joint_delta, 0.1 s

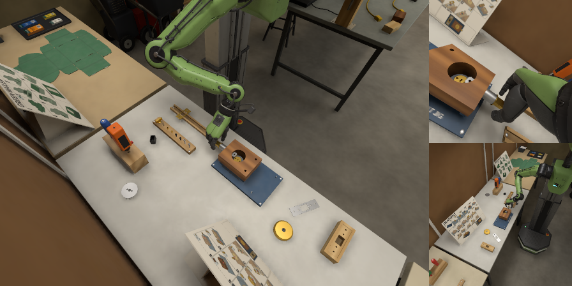R joints -42 47 127 -94 119, 206 -419 62, 2 -2 -100, 2 -100 2, 25, tips 15 19 124, 15 75 125, 6 43 74, -10 40 66. Torso joints 842. Base. Camera 513 -789 806, -36 41 -84, 74 67 1

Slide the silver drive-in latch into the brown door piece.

R500499500500499497t500504500i500496500m500500500r500500500 B500500500
